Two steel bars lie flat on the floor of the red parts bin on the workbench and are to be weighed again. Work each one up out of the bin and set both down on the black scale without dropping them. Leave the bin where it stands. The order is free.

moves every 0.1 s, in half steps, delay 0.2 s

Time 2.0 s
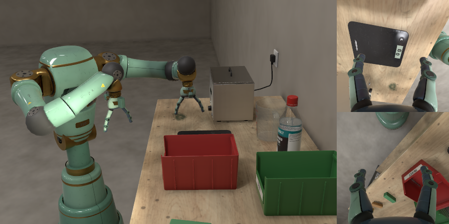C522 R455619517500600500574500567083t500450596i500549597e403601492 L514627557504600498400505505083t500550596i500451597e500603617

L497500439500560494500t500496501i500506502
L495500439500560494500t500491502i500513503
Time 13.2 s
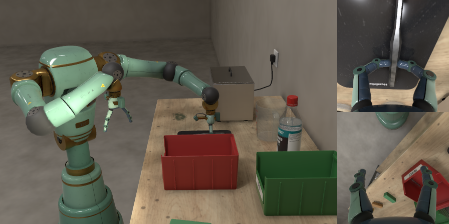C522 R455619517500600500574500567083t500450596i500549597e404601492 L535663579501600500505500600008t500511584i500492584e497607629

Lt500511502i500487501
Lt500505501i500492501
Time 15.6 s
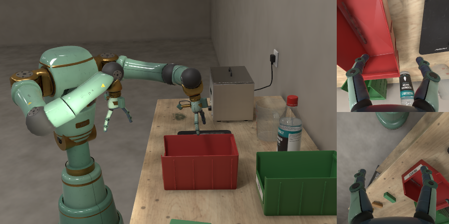C522 R455619517500600500574500567083t500450596i500549597e404601492 L521629523518598493533500595076t500543596i500457597e497599584

L482508445499506494500
L488508470499504496500
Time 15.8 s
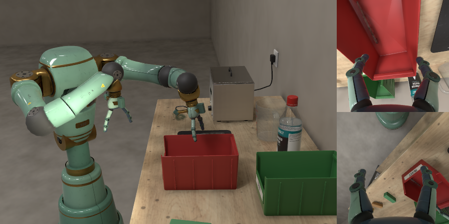C522 R455619517500600500574500567083t500450596i500549597e404601492 L518630513520598492536500593076t500543596i500457597e493598575

hold
hold
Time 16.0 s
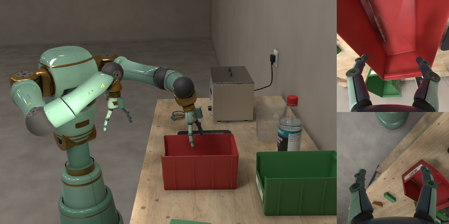C522 R455619517500600500574500567083t500450596i500549597e404601492 L517631508522597492538499593076t500543596i500457597e491598572

L497498503
hold
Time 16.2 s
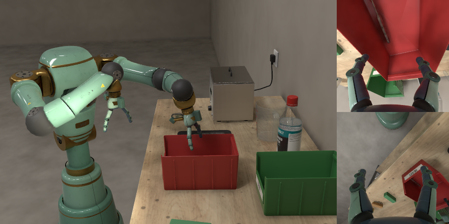C522 R455619517500600500574500567083t500450596i500549597e404601492 L517631507522597491539499592076t500543596i500457597e491598572

L493508504498494500500t500502500i500498500e500498500
L487524507498484500500
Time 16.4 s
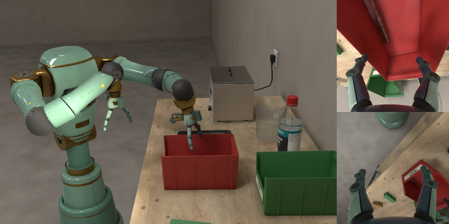C522 R455619517500600500574500567083t500450596i500549597e404601492 L517631507522597491539499592076t500543596i500457597e491598571

L484540510500474500500
L484554508500468500500
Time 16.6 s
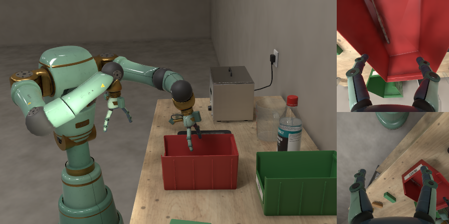C522 R455619517500600500574500567083t500450596i500549597e403601492 L516633507523597492534500594079t500545596i500455597e492599572

L489560505500466500500
L495562503498468500500
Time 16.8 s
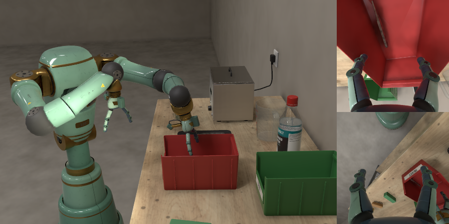C522 R455619517500600500574500567083t500450596i500549597e403601492 L514639508523597495522500598080t500545596i500455597e491602572

L498564500500476498500
L500568494500488498500
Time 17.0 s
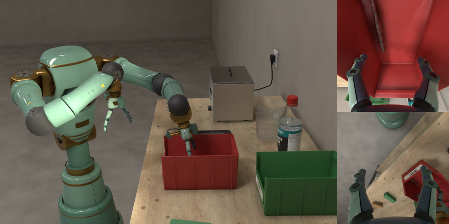C522 R455619517500600500574500567083t500450596i500549597e403601492 L514646508524597497510500599080t500545596i500455597e490606572

L500562492
L499546496
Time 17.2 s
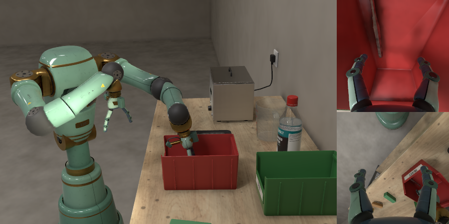C522 R455619517500600500574500567083t500450596i500549597e403601492 L514654507524597498505500600080t500545596i500455597e488609570

L496532501
L497524503
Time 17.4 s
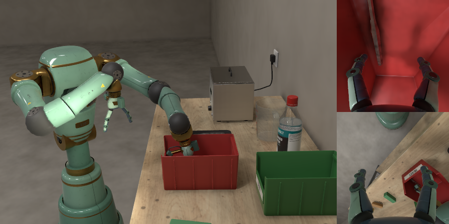C522 R455619517500600500574500567083t500450596i500549597e403601492 L514659506524597498505500600080t500545596i500455597e486611568

L497516505
L498506509
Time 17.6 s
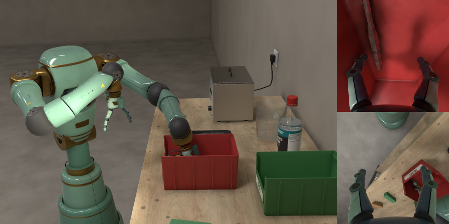C522 R455619517500600500574500567083t500450596i500549597e403601492 L514662506524597498505500600080t500545596i500455597e485612568

L499500519
L499498529
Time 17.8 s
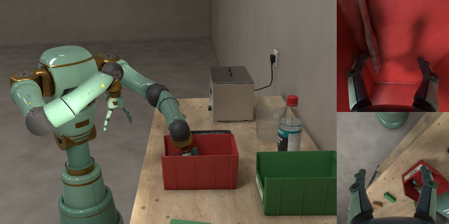C522 R455619517500600500574500567083t500450596i500549597e403601492 L514663507525597498505500600080t500545596i500455597e485613568

L498498533
L500498533i500501500
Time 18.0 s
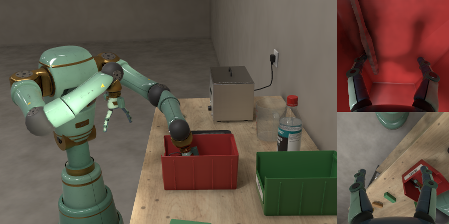C522 R455619517500600500574500567083t500450596i500549597e403601492 L514663510525597498505501600080t500545596i500454597e487614572

hold
L499498494
